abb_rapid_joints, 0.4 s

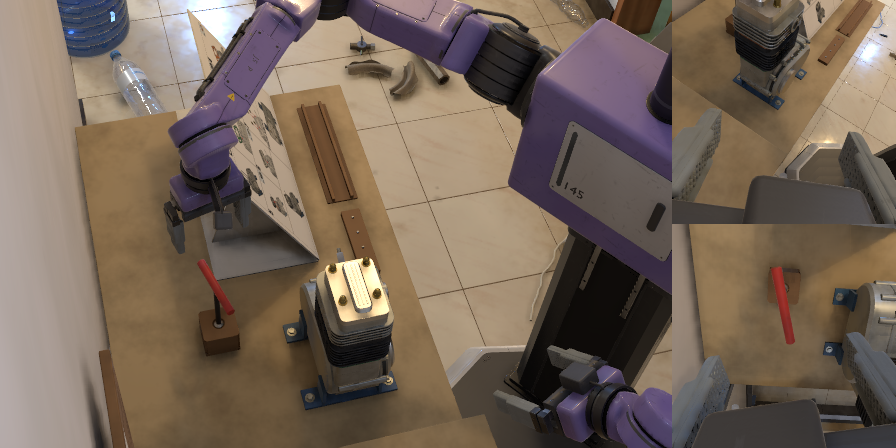R joints 128 75 50 96 66 103 -86, 486 -446 313, 1 0 -100, -95 32 -1, 94. L joints 107 65 70 124 -27 -53 -47, 394 63 365, -10 -80 -59, -99 13 0, 94. Torso joints 822. Base. Camera 1100 268 1592, -47 -37 -80, -66 75 5
T_ROB_R: MoveAbsJ [127.6,75.0,50.1,96.4,66.2,103.3,-85.9], vmax, fine, tool0;
T_ROB_R: g_MoveTo 93.8;
T_ROB_L: MoveAbsJ [106.7,64.6,70.4,124.2,-27.1,-53.3,-47.1], vmax, fine, tool0;
T_ROB_L: g_MoveTo 94.0;
Set_torso [822.0];
Set_base [0.0,0.0,0.0];

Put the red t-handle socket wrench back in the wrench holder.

T_ROB_R: MoveAbsJ [127.9,74.8,50.1,96.2,66.2,103.7,-86.1], vmax, fine, tool0;
